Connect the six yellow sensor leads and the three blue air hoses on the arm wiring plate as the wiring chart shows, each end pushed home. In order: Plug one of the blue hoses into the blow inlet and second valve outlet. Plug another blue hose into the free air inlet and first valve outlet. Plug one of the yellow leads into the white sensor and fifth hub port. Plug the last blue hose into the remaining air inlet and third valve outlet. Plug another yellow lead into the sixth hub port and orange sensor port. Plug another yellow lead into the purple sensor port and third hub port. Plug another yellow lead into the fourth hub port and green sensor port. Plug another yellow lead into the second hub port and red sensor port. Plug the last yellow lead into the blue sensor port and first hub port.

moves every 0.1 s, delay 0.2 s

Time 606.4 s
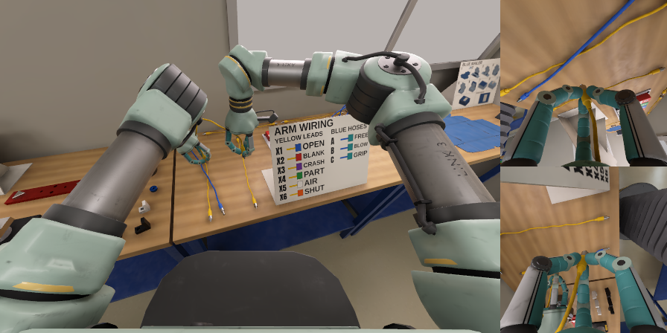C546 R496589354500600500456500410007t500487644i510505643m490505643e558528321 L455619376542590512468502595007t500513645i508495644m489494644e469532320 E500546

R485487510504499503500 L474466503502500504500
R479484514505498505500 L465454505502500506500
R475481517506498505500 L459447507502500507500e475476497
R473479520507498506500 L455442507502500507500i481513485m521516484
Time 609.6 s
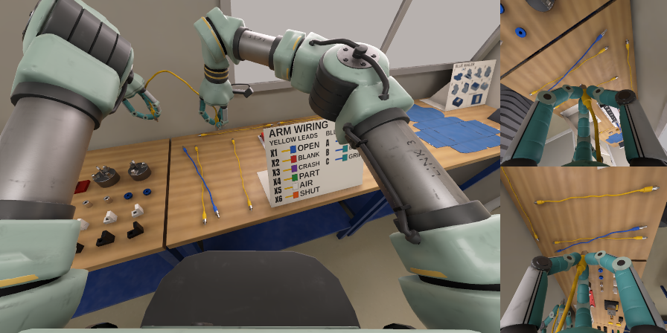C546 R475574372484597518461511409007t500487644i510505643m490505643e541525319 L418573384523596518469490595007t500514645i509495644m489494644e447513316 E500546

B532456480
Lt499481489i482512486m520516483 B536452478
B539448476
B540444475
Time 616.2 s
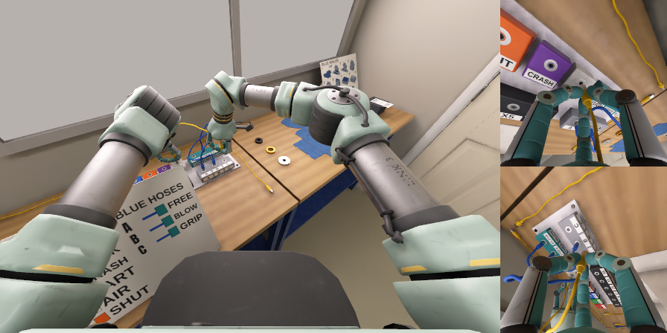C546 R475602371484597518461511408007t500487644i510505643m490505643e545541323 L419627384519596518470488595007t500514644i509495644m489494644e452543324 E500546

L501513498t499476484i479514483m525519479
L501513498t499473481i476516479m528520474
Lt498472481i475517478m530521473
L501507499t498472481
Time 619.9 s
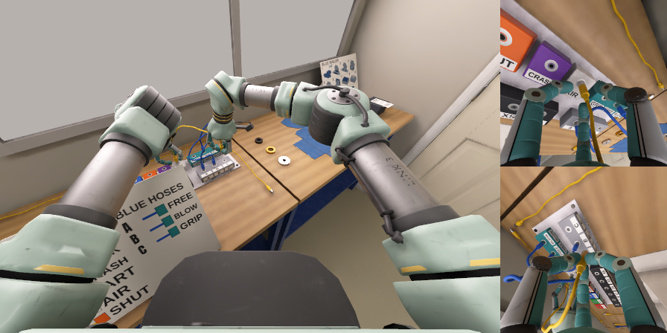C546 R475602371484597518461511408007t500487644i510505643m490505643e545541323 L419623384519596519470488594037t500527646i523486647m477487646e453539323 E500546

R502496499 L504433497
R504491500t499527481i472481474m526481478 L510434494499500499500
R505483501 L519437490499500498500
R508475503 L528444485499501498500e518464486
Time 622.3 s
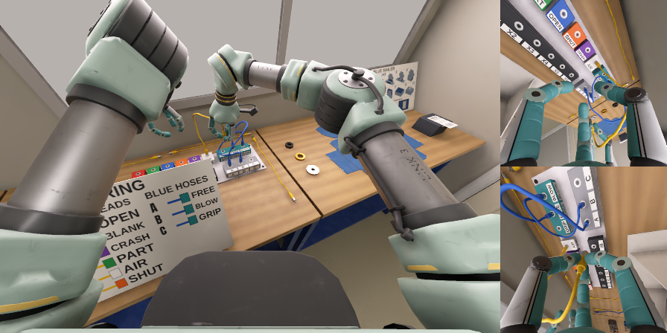C546 R478589374484597518461511409007t500487644i510505643m490505644e545534322 L434583376523596517471490595037t500527646i523487647m477487646e467513313 E500546

B505487562
B504489551
R502499498500500501500 B503492538
B502496522
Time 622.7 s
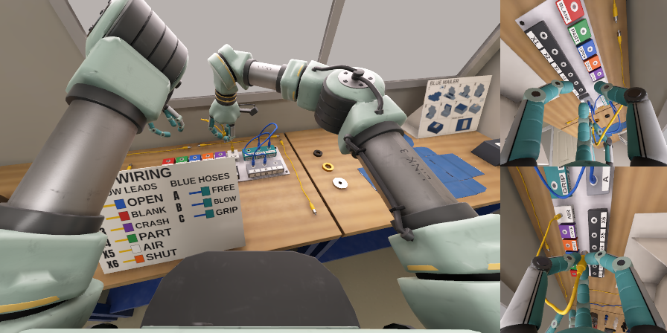C546 R478589374484597518461511408007t500487644i510505643m490505644e546533321 L434583376524596517471490595037t500527646i523487647m477487646e467513313 E500546

R501499498
hold
hold
hold
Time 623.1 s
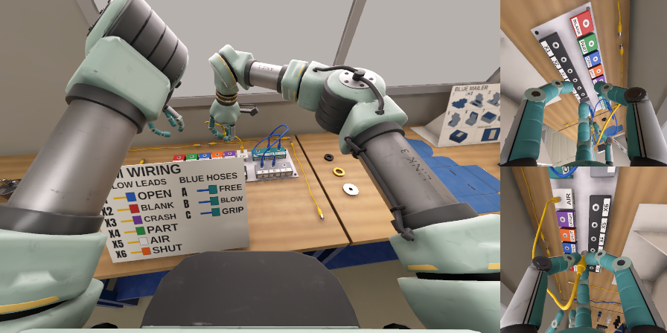C546 R479589374483597518461510408007t500487644i510505643m490505644e546534322 L434583376523596517471490595037t500527646i523487647m477487646e467513313 E500546

hold
R501504498
R501510498
R501522498
R500532498
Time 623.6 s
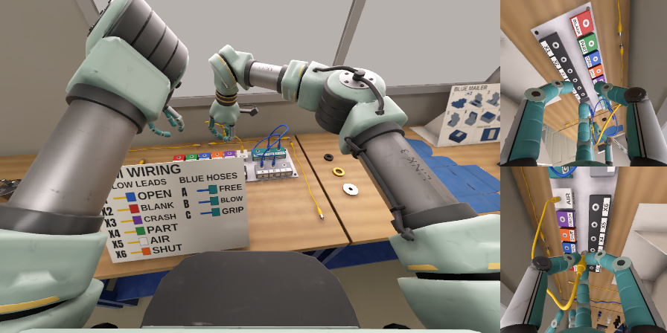C546 R478590374483597518461510408007t500487644i510505643m490505644e546534322 L434583376523596517471490595037t500527646i523487647m477487646e467513313 E500546

R500543498
R499550497
R500553497
R500552497
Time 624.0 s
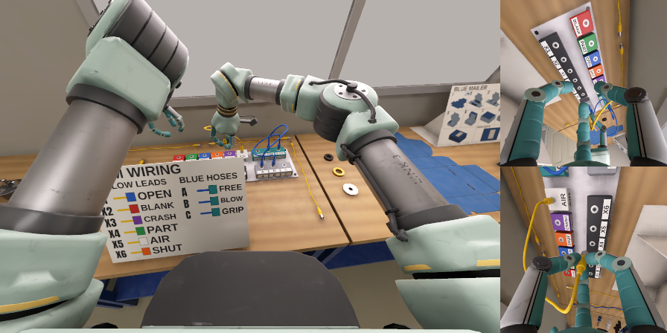C546 R478602373483597518461510408007t500487644i510505643m490505644e547542323 L434583376523596517471490595037t500527646i523487647m477487646e467513313 E500546

R501546498
R500539498501500499500
R501528498
R501519497
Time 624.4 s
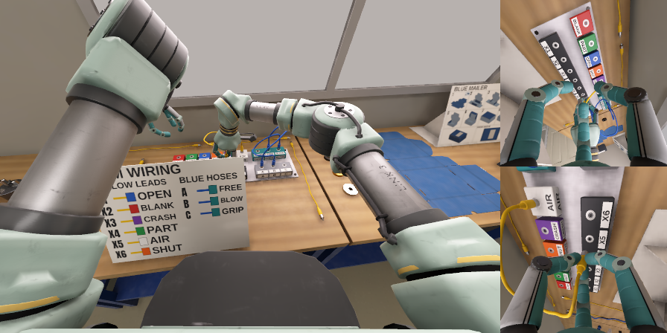C546 R478617373484597518461510408007t500487644i510505643m490505644e546551324 L434583376523596517471490595037t500527646i523487647m477487646e467513313 E500546

R501510498
hold
hold
hold
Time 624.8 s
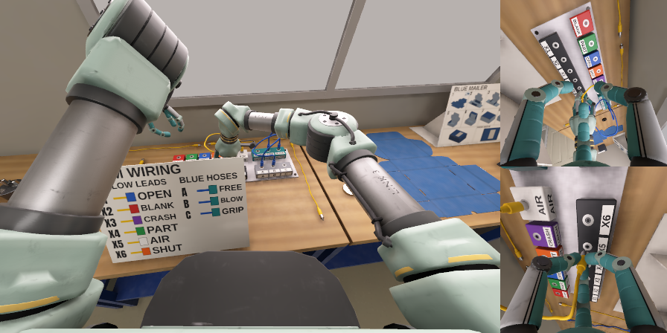C546 R478623373484597518461511409007t500487644i510505643m490505644e546554324 L434583376523596517471490595037t500527646i523487647m477487646e467513313 E500546

hold
hold
hold
R500498499
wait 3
R501500499499500500500
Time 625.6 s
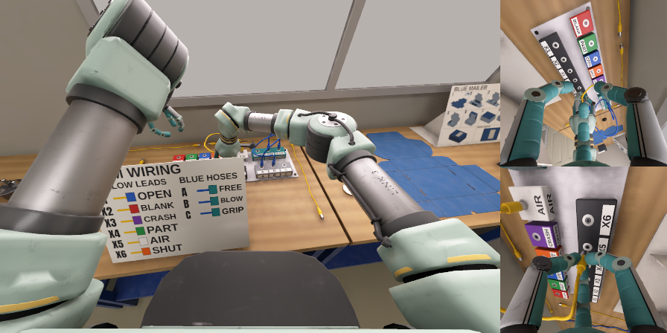C546 R478623373484597518461511409007t500487644i510505643m490505644e545555324 L434583376523596517471490595037t500527646i523487647m477487646e467513313 E500546

R500503499
R500506498
R500507498
R500509498
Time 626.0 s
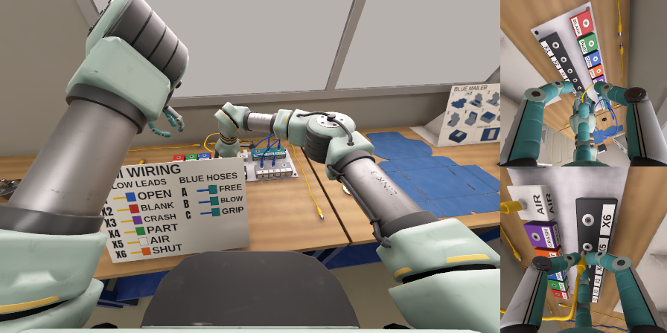C546 R477624373484597517461510408007t500487644i510505643m490505644e545555324 L434583376523596517471490595037t500527646i523487647m477487646e467513313 E500546

R501510499
R501511499
R501512499
R500513499
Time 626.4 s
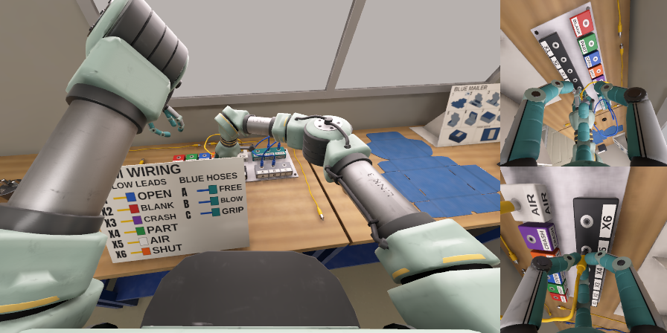C546 R477627373484597517461510408007t500487644i510505643m490505644e544557323 L434583376523596517471490595037t500527646i523487647m477487646e467513313 E500546

R500514499
hold
R500510499t499526481i473482474m526481477
R500503499t500525483i471484474m530483473
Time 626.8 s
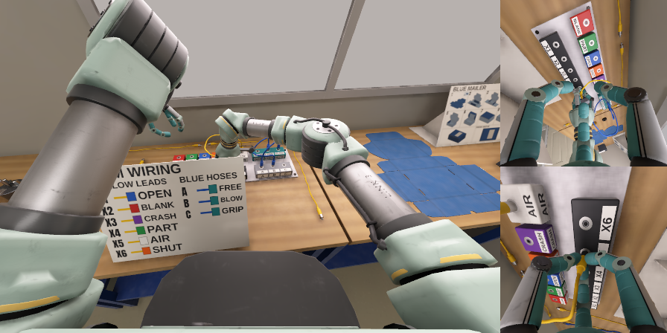C546 R477629374484597518461510408007t500487644i510505643m490505643e543559324 L434583377523596518471490595037t500527646i523487647m477487646e466513314 E500546

R500500499
R500497499
R501496499
R501495498
R501496498500500500500
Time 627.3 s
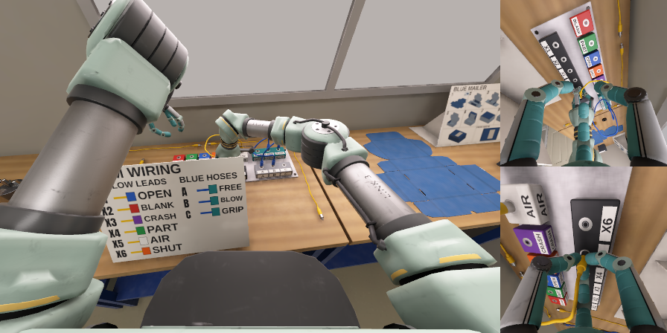C546 R477629374485597517461510408007t500487644i510506643m491506643e544559324 L434583377523596517471490595037t500527646i523487647m477487646e466513314 E500546

hold
hold
hold
Rt500513493i484490489m516490489
Rt500501500i499500500m501500500
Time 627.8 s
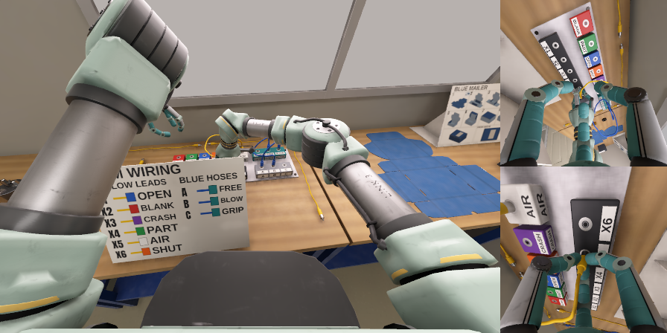C546 R477629373485597517461510408008t500487644i510506643m491506643e544558323 L434583376523596517471490595037t500527646i523487647m477487646e467513313 E500546

Rt500499500i501501500m499501500
Rt500498500i502501500m498501500
Rt500497499i502501499m498501499
Rt500492500i507504500m492504500
Rt500490502i509505502m490505502
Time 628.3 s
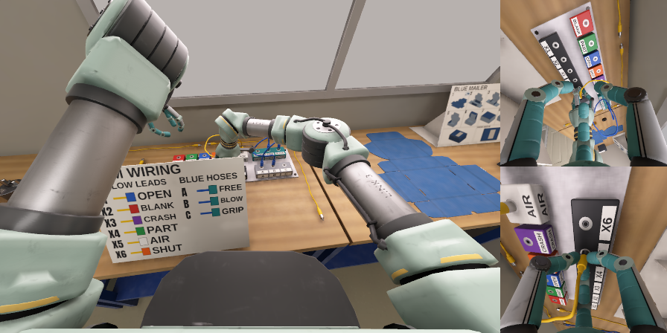C546 R477628373485597517461510408013t500484644i512507644m488508644e544558323 L434583376523596517471490595037t500527646i523487647m477487646e467513313 E500546

Ri508505502
Ri505503502m494503502
Rt500498501i503502501
hold
